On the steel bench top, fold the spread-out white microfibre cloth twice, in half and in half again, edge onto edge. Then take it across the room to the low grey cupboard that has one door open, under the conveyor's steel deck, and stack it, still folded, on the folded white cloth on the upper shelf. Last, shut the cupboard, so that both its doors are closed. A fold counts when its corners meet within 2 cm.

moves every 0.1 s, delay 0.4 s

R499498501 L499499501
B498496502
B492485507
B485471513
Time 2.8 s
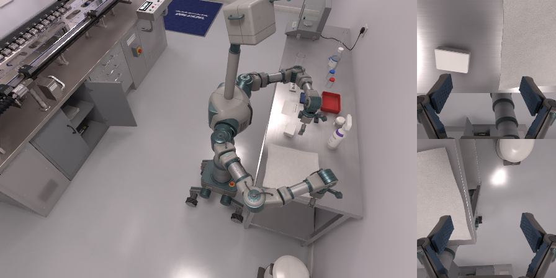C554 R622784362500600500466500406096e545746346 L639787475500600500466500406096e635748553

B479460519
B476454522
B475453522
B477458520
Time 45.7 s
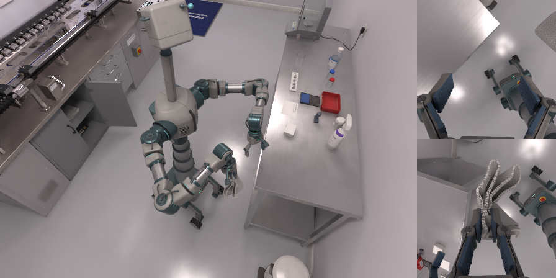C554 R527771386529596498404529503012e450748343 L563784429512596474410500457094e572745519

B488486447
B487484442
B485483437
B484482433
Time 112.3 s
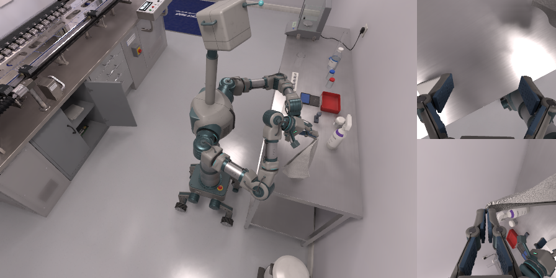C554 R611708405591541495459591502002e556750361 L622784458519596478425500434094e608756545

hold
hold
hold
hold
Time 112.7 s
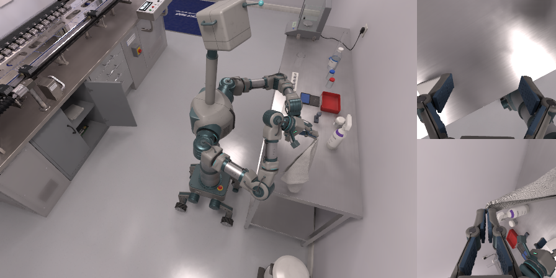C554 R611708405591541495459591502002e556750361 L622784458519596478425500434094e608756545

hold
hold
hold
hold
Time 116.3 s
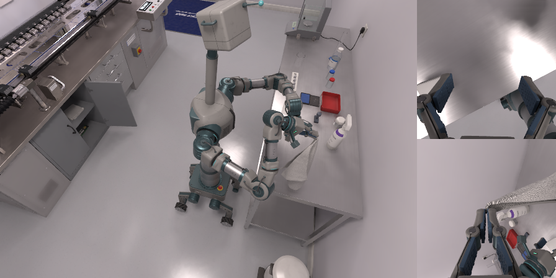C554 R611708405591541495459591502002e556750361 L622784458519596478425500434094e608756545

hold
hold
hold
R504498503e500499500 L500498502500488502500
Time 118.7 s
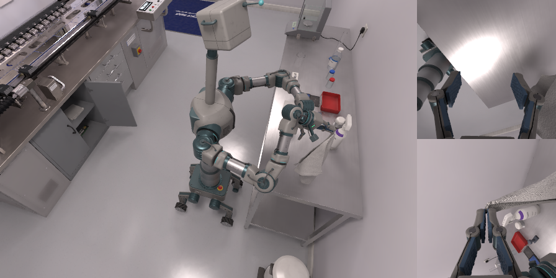C554 R633708412591542495459591502002e560745368 L623782460498600492572496431073e609745540

R511499501 L500500497491474503500
R511499501 L500501497490474503500
R511500501 L500500497490474503497
R510501500 L500500498491474503500
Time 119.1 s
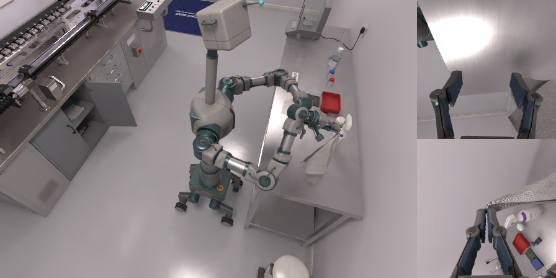C554 R639708413591541496459591502002e562745370 L623783459500597477594492466070e608749547

R509503500 L500501496490475502496
R509507499 L500503489485480497500
R509511498 L499506483480485492496
R509514498 L498507482479488490500
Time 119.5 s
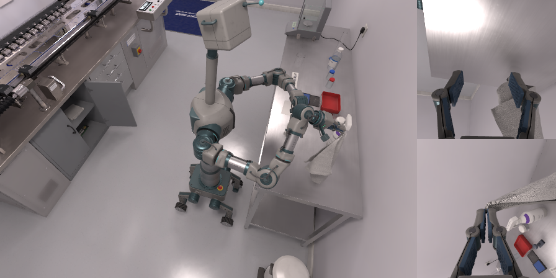C554 R645709413591541496459591502002e563745372 L624784458507593465600495507067e606752552

R507515498 L498506481479489489497
R506515497e498510496 L499506481479489489500
R506515496 L498506481480489489496
R506516496 L497505481480489488500
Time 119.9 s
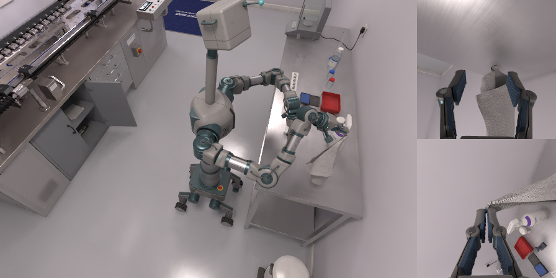C554 R650712413591541496459591502002e564747373 L625786454523583449592497538060e604757558

R505515497 L498504482481490489500e493539491
R502508498 L498502489487494493500e494526494
R500501499 L498500496
R498498500
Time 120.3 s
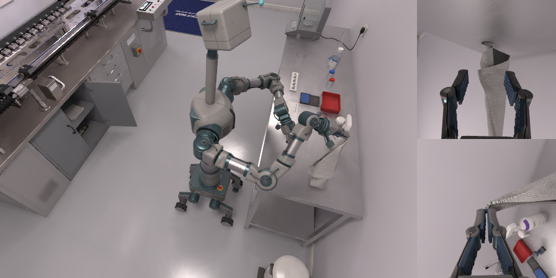C554 R653719412591541495459591502002e564751372 L624789447542563434585498552055e601769560

hold
hold
hold
L499499499
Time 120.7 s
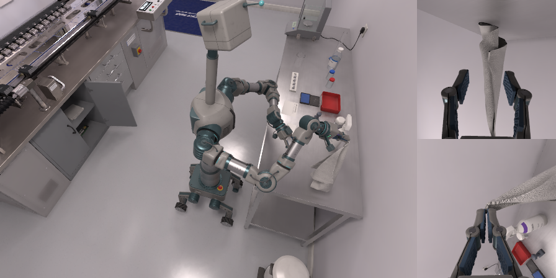C554 R656724411591541496459591502002e563754372 L624790441556541428579500562053e599780557

R498498499
hold
hold
hold
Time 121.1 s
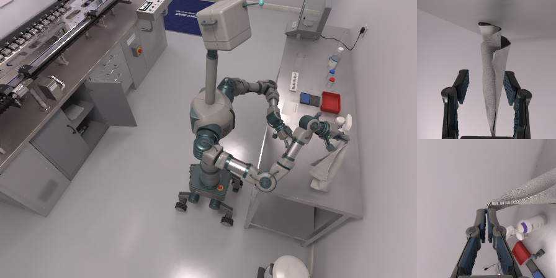C554 R656724411591541496459591502002e563754372 L624791441556541428579500562053e599780557

hold
hold
hold
hold
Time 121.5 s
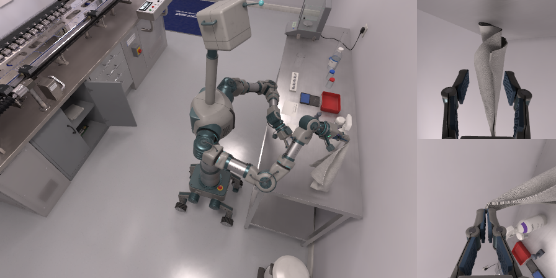C554 R656724411591541496459591502002e563754372 L624791440556541428579500562053e599780557

hold
hold
hold
hold
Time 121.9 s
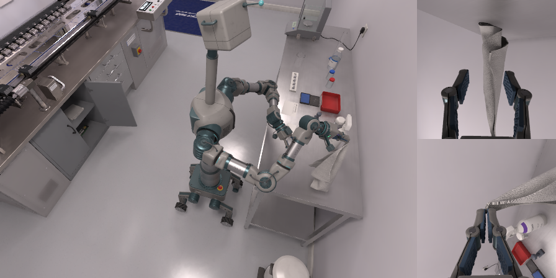C554 R656724411591541496459591502002e563754372 L624791440556541428579500562053e599780557

hold
hold
hold
hold
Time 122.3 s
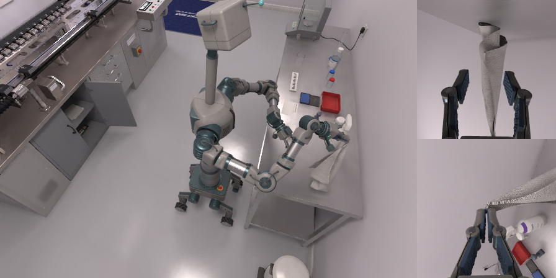C554 R656724411591541496459591502002e563754372 L624791440556541428579500562053e599780557

hold
hold
hold
hold
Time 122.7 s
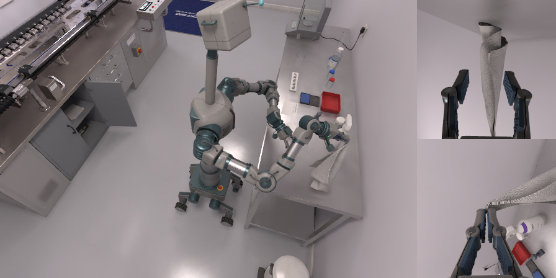C554 R656724411591541496459591502002e563754372 L624791440556541428579500562053e599780557

hold
hold
hold
hold
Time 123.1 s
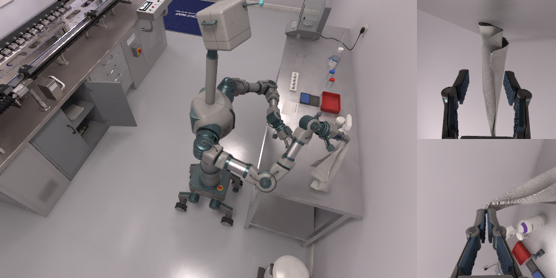C554 R656724411591541496459591502002e563754372 L624791440556541428579500562053e599780557

hold
hold
hold
L511503488
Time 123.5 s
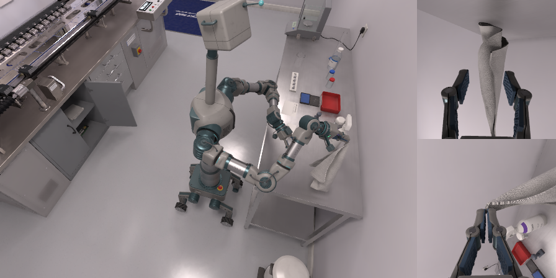C554 R656724411591541496459591502002e563754372 L624791440556541428579500562053e599780557

L523508478500500500497
L528510474
L527509475500500499497e507501476
L522508478
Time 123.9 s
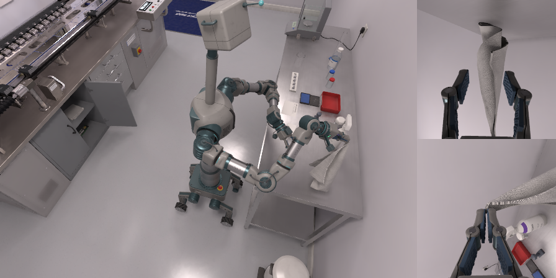C554 R656724411591541496459591502002e563754372 L624791440556541428579500562053e599780557

L517506481
L513505484500500500500
L511505486500500500495
L511505486
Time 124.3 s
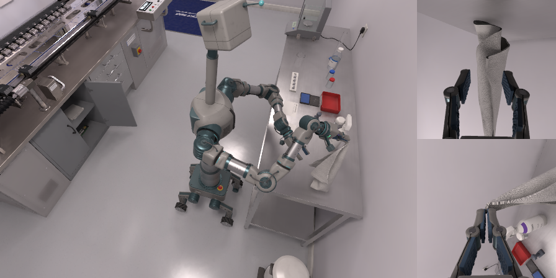C554 R656724411591541496459591502002e563754372 L636795430556541428579500562048e602782547

L509505487
L505502492
hold
hold
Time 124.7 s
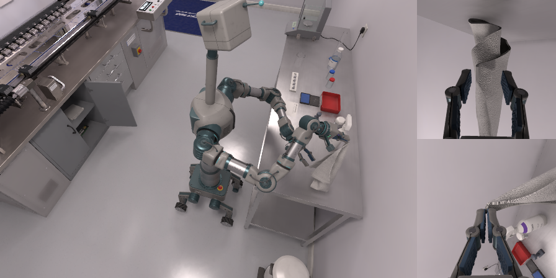C554 R656724411591541496459591502002e563754372 L643799423556541428579500562043e603783540

L498498501500500500471
L499499501
hold
hold
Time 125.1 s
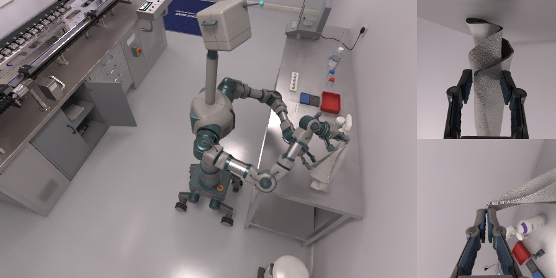C554 R656724411591541496459591502002e563754372 L646800419556541428579500562043e603784536

hold
hold
hold
hold
